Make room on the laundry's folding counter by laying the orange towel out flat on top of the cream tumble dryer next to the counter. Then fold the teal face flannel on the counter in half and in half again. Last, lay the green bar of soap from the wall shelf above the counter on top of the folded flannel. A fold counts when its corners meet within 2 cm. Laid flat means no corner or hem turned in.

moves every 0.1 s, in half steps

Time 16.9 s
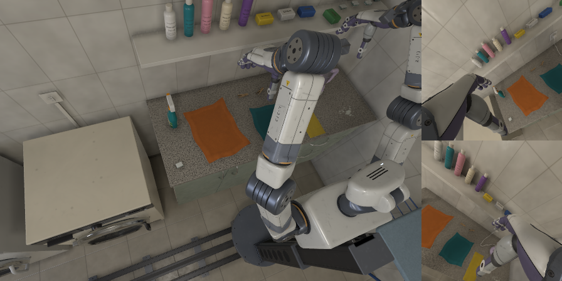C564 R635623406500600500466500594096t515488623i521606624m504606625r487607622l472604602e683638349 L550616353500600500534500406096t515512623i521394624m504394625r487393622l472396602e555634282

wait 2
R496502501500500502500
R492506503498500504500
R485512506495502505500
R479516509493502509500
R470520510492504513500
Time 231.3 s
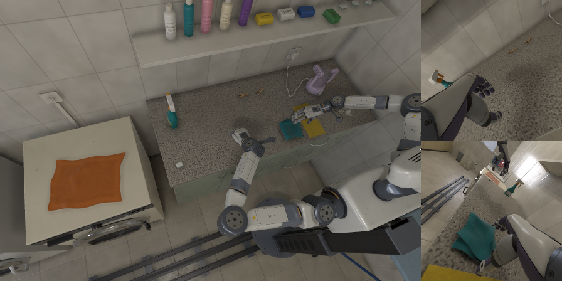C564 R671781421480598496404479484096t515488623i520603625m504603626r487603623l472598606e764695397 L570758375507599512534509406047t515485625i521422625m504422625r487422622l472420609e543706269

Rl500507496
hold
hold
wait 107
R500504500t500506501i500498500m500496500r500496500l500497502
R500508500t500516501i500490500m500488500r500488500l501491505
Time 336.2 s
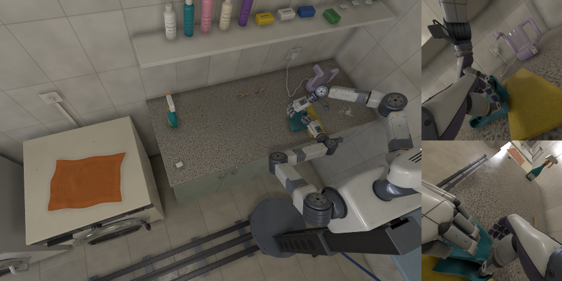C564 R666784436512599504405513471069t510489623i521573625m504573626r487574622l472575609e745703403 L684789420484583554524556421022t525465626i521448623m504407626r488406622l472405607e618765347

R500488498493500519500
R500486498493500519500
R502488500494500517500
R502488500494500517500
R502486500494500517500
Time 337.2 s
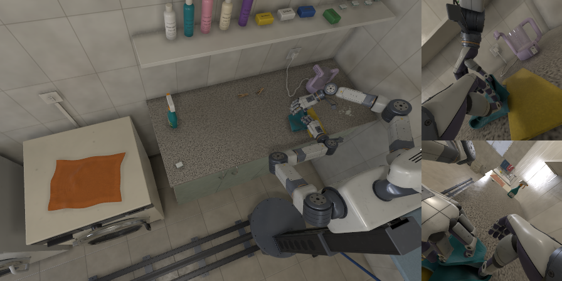C564 R666778435484599495406483472069t510489623i521573625m504573626r487574622l472575609e758712401 L684789420484583554524556421022t525465626i521449623m504407626r488406622l472405607e618765347

R502486500493500519500
R502486500495500520500
R502488498494500517500
R502488500496500516500
R502494500497500510500
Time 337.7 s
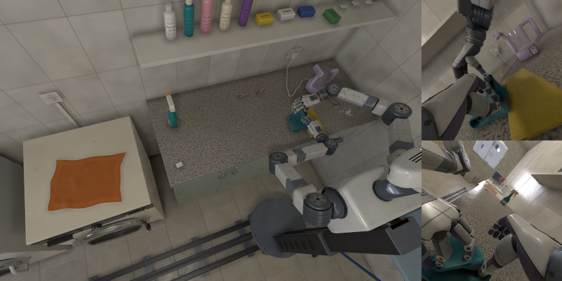C564 R666775435468594490410467473069t510489623i521573625m504573626r487574622l472575609e762717399 L684789420484583554524556421022t525465626i521449623m504407626r488406622l472405607e618765347

hold
hold
hold
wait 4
R505498495
R508496487
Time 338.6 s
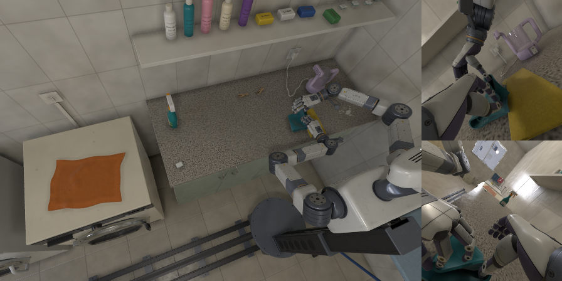C564 R666775434468594490410466473069t510489623i521573625m504573626r487574622l472575609e763718399 L684789420484583554524556421022t525465626i521449623m504407626r488406622l472405607e619765347

R512496481
R512498481
R509500489
hold
R500500500
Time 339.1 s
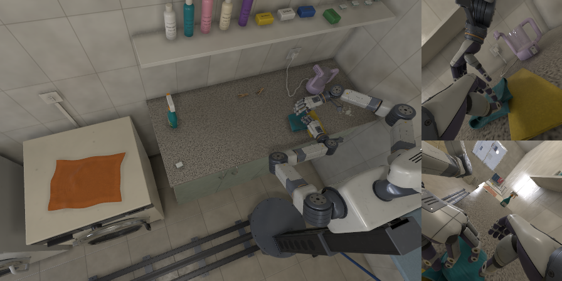C564 R668774432468594490410466473069t510489623i521573625m504573626r487574622l472575609e766717398 L684789420484583554524556421022t525465626i521449623m504407626r488406622l472405607e619765347

hold
hold
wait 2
R482506498500500502500
R464512495499500504500
R452520494
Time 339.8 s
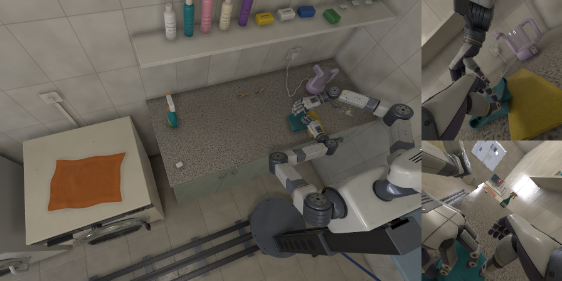C564 R664775431466594490410465473069t510489623i521573625m504573626r487574622l472575609e764718398 L684789420484583554524556421022t525465626i521449623m504407626r488406622l472405607e619765347

R456524496499500504500
R466528498499500504500
R478532497
R488532498
R494534499
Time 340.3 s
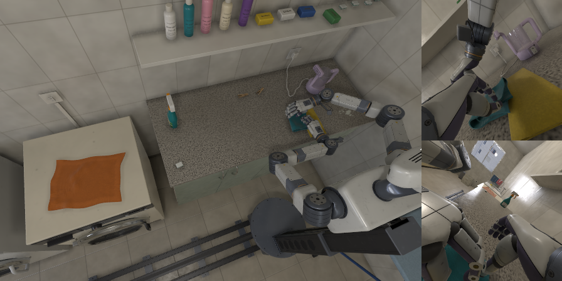C564 R658782430464593489411463473069t510489623i521573625m504573626r487574622l472575609e758723400 L684789420484583554524556421022t525465626i521449623m504407626r488406622l472405607e619765347

R496532499
R496530498
R498520498
R498508498 L498500500
R488502496 L488500496
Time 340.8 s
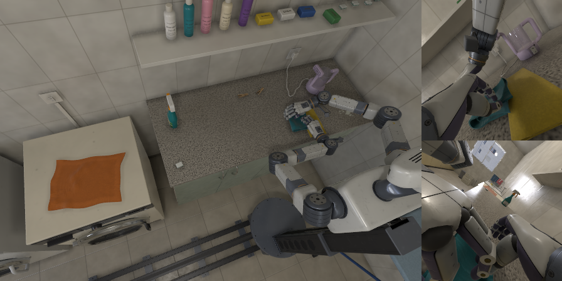C564 R657787430464593490411463473070t509488622i521573625m504573626r487574622l472575609e757726400 L684789420484583554524556421022t525465626i521449623m504407626r488406622l472405607e618765347

R477502493 L479500491
R469502490 L471502490
R469502488 L469500488e468498496
R469500488 L467500490
R469502488 L469500490
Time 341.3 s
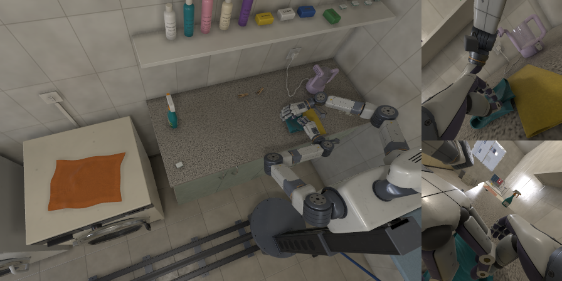C564 R651787428465593490411463473071t509487622i521573625m504573626r487574622l472575609e753726401 L677789418484583554524556421022t525465626i521449623m504407626r488406622l472405607e612765345

R469502490 L469502490
R469502490 L469500490
R471500490 L471500488
R473500489 L473500490
R481500492 L483500494
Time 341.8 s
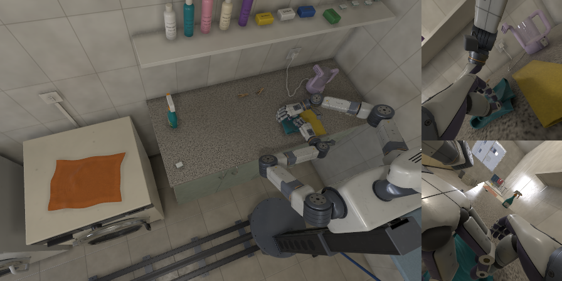C564 R644787425465593489411463473071t509487622i521573625m504573626r487574622l472575609e749726402 L670789415484583554524556421022t525465626i521449623m504407626r488406622l472405607e605766343

hold
hold
hold
R501480504t506511502i500496500m500495499r500494499l500496500
R507460507t506517502m500495500
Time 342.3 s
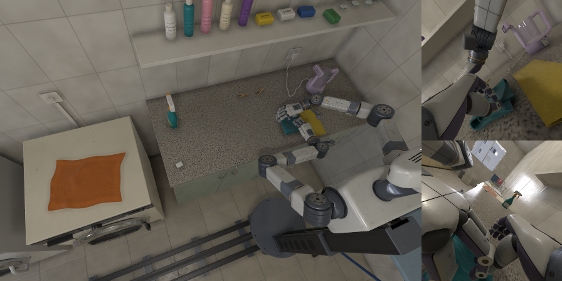C564 R643785425465593490411463473063t512493624i521571625m504570625r487571622l472573609e748725402 L670789415484583554524556421022t525465626i521449623m504407626r488406622l472405607e604766342

R517444512l500496500
R532446516498502504500t502512500i500497500l500498500
R555460523497506506500t500512500 L498498500
R579478530497508508500t500513500 L498496500
R592494534499510508500t500514500e574498477 L498494500
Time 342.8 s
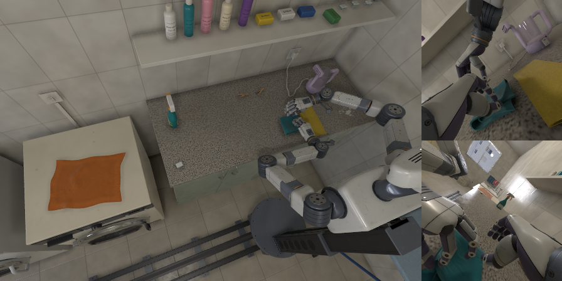C564 R655776431461591490412460477038t515514624i521567625m504568626r487568621l472570609e758721400 L670788415484583554524556421022t525465626i521449623m504407626r488406622l472405607e604765342

R593498530499510508500t500514500 L498494500
R591502526499512508500t501508499i500496499m500498499 L494490501e493490505
R590506520497514510500t500504500i500500501m500499500 L490484501
R584512505497518510500t500507498i500497499m500498499 L486476502
R576518492499524510500t501516496i500493498m500496499 L481472504
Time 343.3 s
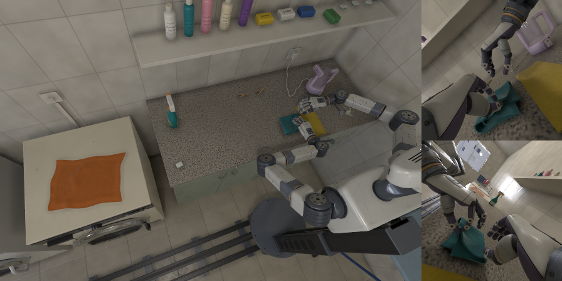C564 R676777435453588494413453488024t515527623i521565625m504566625r487568621l472570609e774722393 L667785415484583554524556421022t525465626i521449623m504407626r488406622l472405607e602764343

R561520480499526510500t500501500i500501500m500501500 L479466505
R546522472499524510500i500504501 L477464503
R539522467499524508500 L475464505
R535522466501524508500 L475464505
R530520468501522506500 L479468505e481480506
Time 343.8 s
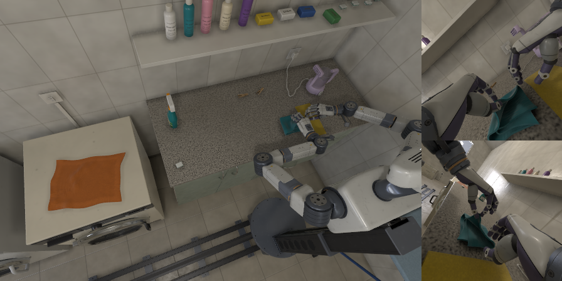C564 R686782428446584504416446506026t515527624i521567625m504567625r487568621l472570609e790725381 L662776416484583554524556421022t525465626i521449623m504407626r488406622l472405607e597761343

R526518473501518506500 L483472504
R516510482499512504500 L490482503
R507506493
R500500500
hold
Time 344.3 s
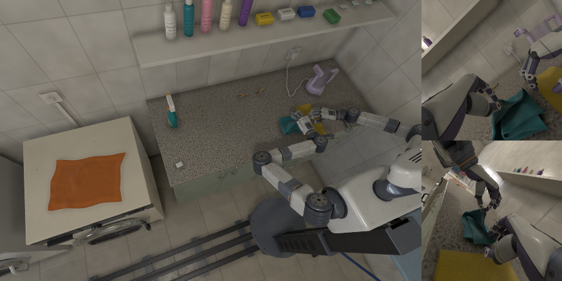C564 R689783426445583508418444512026t515527624i521567625m504567625r487568621l472570609e795726376 L660773417484583554524556421022t525465626i521449623m504407626r488406622l472405607e595758344

hold
L500500500
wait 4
R485508488500496500500
R471516478500490500500
R458522468500486500500
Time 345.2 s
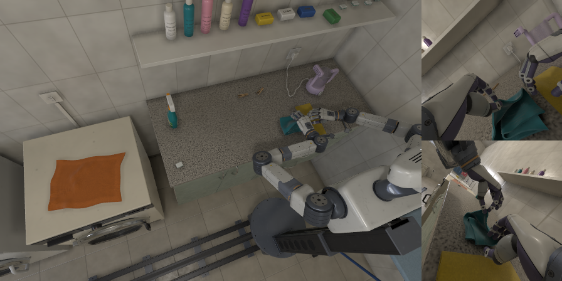C564 R687785424445583506417444510026t515527624i521567625m504567625r487568621l472570609e794727377 L660773417484583554524556421022t525465626i521449623m504407626r488406622l472405607e595758344

R457522470500486500500
R463524475500490500500
R474526483500494500500
R485526490500496500500
R490524497
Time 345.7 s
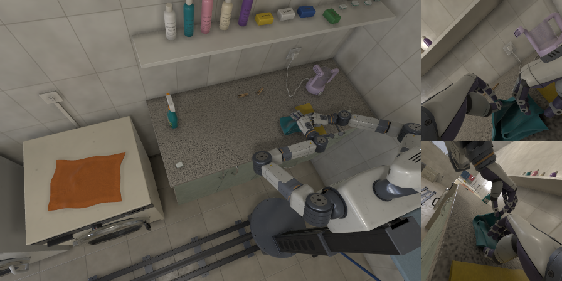C564 R679790418445583502417444503026t515527624i521567625m504567625r487568621l472570609e789732380 L660773417484583554524556421022t525465626i521449623m504407626r488406622l472405607e595758344

R494516503
R495508507
R497502510
R497498510
R497496510
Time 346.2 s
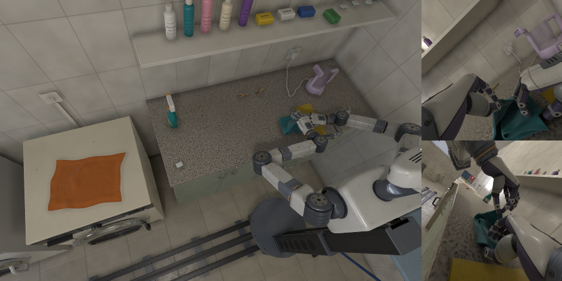C564 R678792420444583502417444503026t515527624i521567625m504567625r487568621l472570609e787733381 L660773417484583554524556421022t525465626i521449623m504407626r488406622l472405607e595758344

R497494510
R497494510
R497494510
R495494507
R495494507
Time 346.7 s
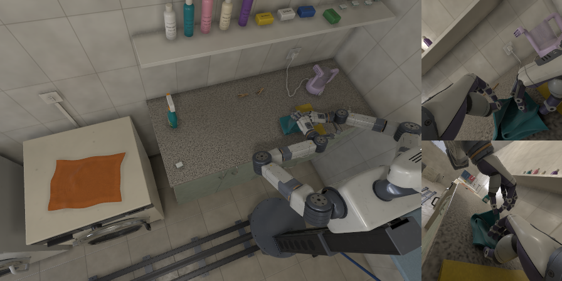C564 R677791422444583502417444503026t515527624i521567625m504567625r487568621l472570609e786733382 L660773417484583554524556421022t525465626i521449623m504407626r488406622l472405607e595758344

R495496507
R495496507
R497498506
hold
hold
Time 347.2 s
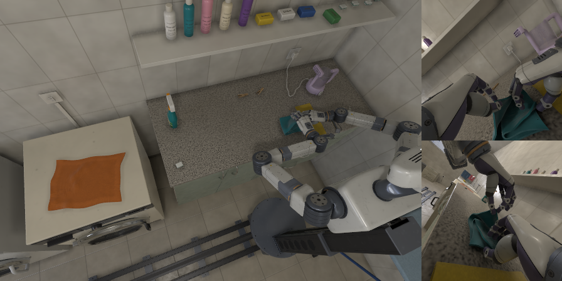C564 R676790423444583502417444503026t515527624i521567625m504567625r487568621l472570609e785733383 L660773417484583554524556421022t525465626i521449623m504407626r488406622l472405607e595758344

hold
R498502502t500504500i500496500m500495500r500496500l500495500
R496504501
R494506503i500496500m500495500r500496500l500495500
R496504503t500503500i500496500m500495500r500496500l501494500
R500504502i500496500m500495500r500496500l501494500
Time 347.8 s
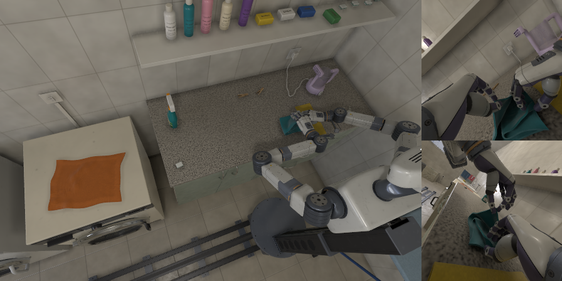C564 R675791424444583502417444503016t515531624i521562625m504561625r487562621l472563610e784733384 L660773417484583554524556421022t525465626i521449623m504407626r488406622l472405607e595758344

R504504501t500503500i500496500m500495500r500496500l500494500
R506504501t500503500i500495500m500495500r500496500l500494500
R506504501t499503500i500495500m500495500r500496500l500494500
R506504499t499503500i500495500m500495500r500496500l500494500
R506504499t500504500i500495500m500495500r500496500l500494500
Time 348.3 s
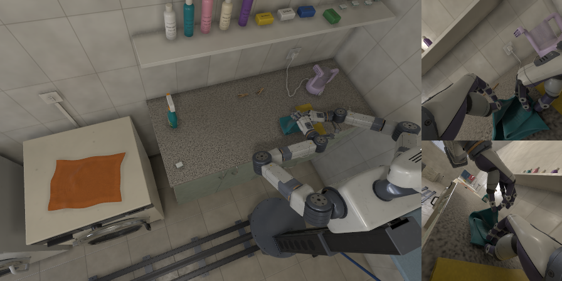C564 R676792424444583502417444503005t515535624i521555626m504553625r487556621l472554610e785734383 L660773417484583554524556421022t525465626i521449623m504407626r488406622l472405607e595758344

R504504499t500504500i500495500m500495500r500496500l500494500
R504502501t500504500i500494499m500495500r500496500
R502502500t500505500i500493499m500495500r500495500
Rt500506499i500493498r500495500
Rt500506499r500495500
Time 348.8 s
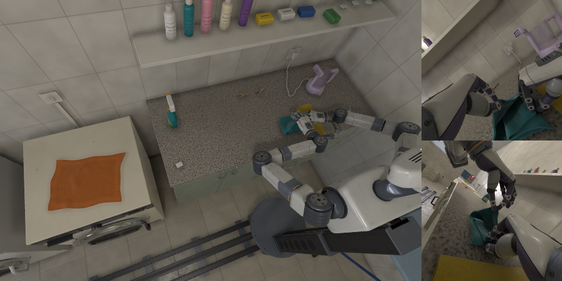C564 R677793424444583502417444503000t515535625i522551626m503549627r487550621l472549610e785734383 L660773417484583554524556421022t525465626i521449623m504407626r488406622l472405607e595758344

Rt502516495i499492497m501495497
Rt503527489i498486494m501492495
Rt505536482i497481491m502489493
Rt504535483
Rt504532484m502491495
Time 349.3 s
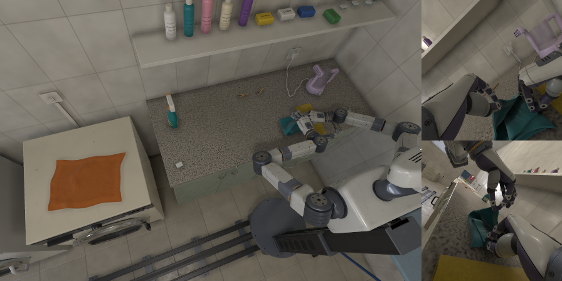C564 R677793424444583502417444503000t514541624i522550626m502547625r487547621l472549610e785734383 L660773417484583554524556421022t525465626i521449623m504407626r488406622l472405607e595758344

hold
hold
R498494500
R498486498
R497482496
R497480494
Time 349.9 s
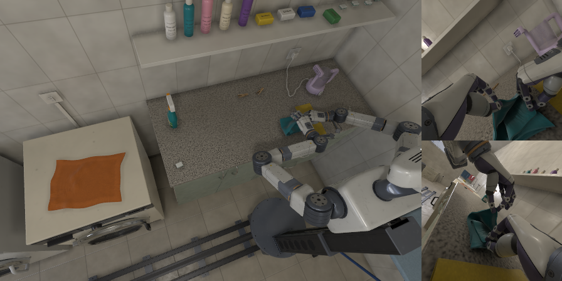C564 R677791424444583502417444503000t514541624i521550626m502547625r487547621l472549610e785733383 L660773417484583554524556421022t525465626i521449623m504407626r488406622l472405607e595758344

R495478493
R493476491
R491478489
R493480489
R495486493
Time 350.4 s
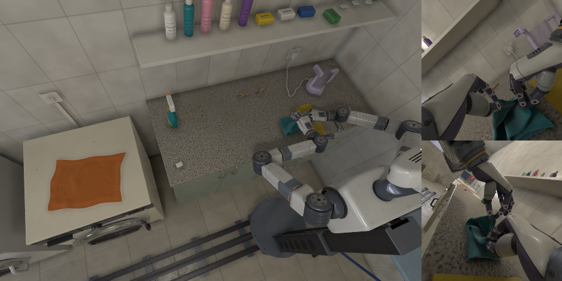C564 R675786421444583502417444503000t514541624i521550626m502547625r487547621l472549610e786730383 L660773417484583554524556421022t525465626i521449623m504407626r488406622l472405607e595758344

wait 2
R500500500
hold
R496494498 L494498497
R489486491 L487494494
R482480486 L479492493
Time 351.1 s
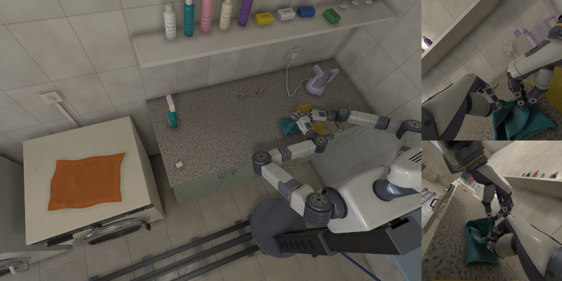C564 R674784420444583502417444503000t514541624i521550626m502547625r487547621l472549610e787729383 L659773416484583554524556421022t525465626i521449623m504407626r488406622l472405607e594758344

R478480483 L475492491
R478480483 L475492491
R478482483 L475494491
R484490486 L481498493
R491498489 L491500495
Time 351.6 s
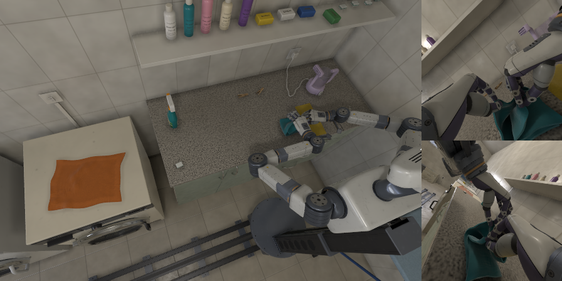C564 R670780417444583502417444503000t514541624i521550626m502547625r487547621l472549610e785726385 L654771415484583554524556421022t525465626i521449623m504407626r488406622l472405607e589758341

R501512494 L500504498
R508520497 L510504503
R512524502 L515506506
R512524504 L515506506e513496512
R510524503 L514506504e511498509
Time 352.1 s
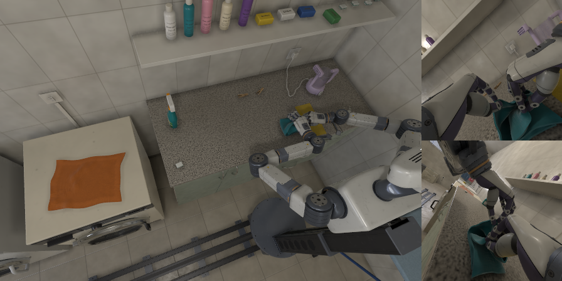C564 R671784416444583502417444503000t514541624i521550626m502547625r487547621l472549610e786729384 L655772415484583554524556421022t525465626i521449623m504407626r488406622l472405607e591758342

R510522503 L512504504
R508520501 L512504502
R508522501 L510506503
R506518501 L508506503
hold
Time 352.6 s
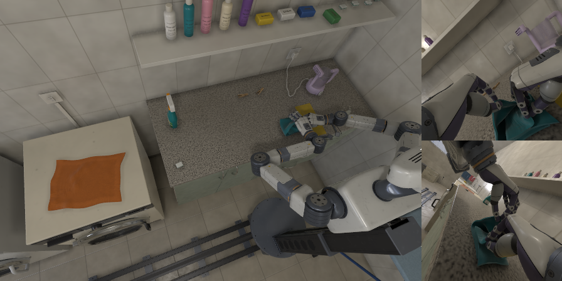C564 R673789416444583502417444503000t514541624i521550626m502547625r487547621l472549610e786732383 L658774416484583554524556421022t525465626i521449623m504407626r488406622l472405607e593759343

L502500500
hold
R500500500
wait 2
R494490497 L494500503
R489480493 L485498506
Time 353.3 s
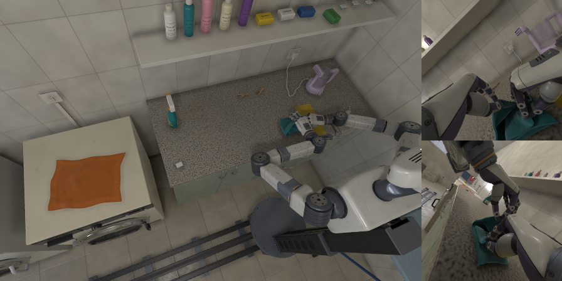C564 R672788416444583502417444503000t514541624i521550626m502547625r487547621l472549610e786732383 L658774416484583554524556421022t525465626i521449623m504407626r488406622l472405607e593759343

R485472490 L479496509
R485474488 L476496511
R485474488 L478498511
R487478488 L481498510
R493490489 L487500506
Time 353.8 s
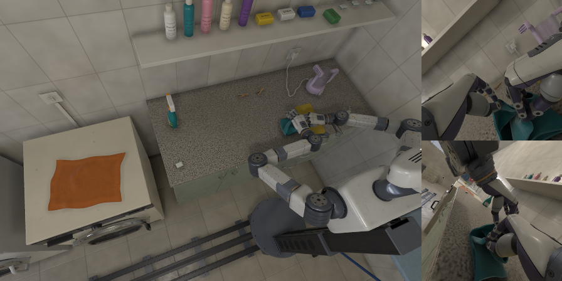C564 R669782413444583502417444503000t514541624i521550626m502547625r487547621l472549610e786728384 L653773418484583554524556421022t525465626i521449623m504407626r488406622l472405607e589758341

R499504494 L495502505
R504516497 L503506504
R508522499 L510506503
R510522501 L512508504
R510524503 L510506503
